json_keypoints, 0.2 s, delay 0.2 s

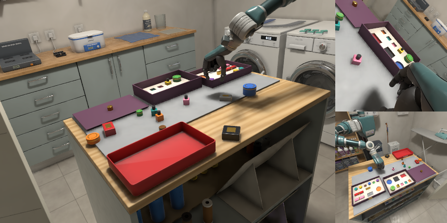R 514 -218 92, 0 -1 -100, 99 -10 0, 28, tips 15 17 125, 15 76 125, 6 43 74, -10 40 66, -21 39 60. Base. Camera 159 695 449, 49 -75 -45, -86 -50 -10
{"arm": {"points": [514.1, -217.0, 211.6, 490.4, -215.5, 91.5, 538.4, -220.4, 91.6], "thumb": [15.5, 16.5, 124.5], "index": [15.3, 76.2, 125.4], "middle": [6.1, 43.2, 74.0], "ring": [-9.6, 40.4, 66.1], "little": [-21.0, 39.4, 59.8]}, "base": [0.0, 0.0, 0.000]}

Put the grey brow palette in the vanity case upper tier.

{"arm": {"points": [465.4, -198.5, 188.8, 442.2, -203.3, 68.7, 490.4, -195.6, 69.0], "thumb": [15.5, 16.0, 124.5], "index": [15.4, 75.8, 125.4], "middle": [6.1, 43.4, 73.6], "ring": [-9.6, 40.4, 65.5], "little": [-20.8, 39.5, 59.9]}, "base": [0.0, 0.1, 0.000]}
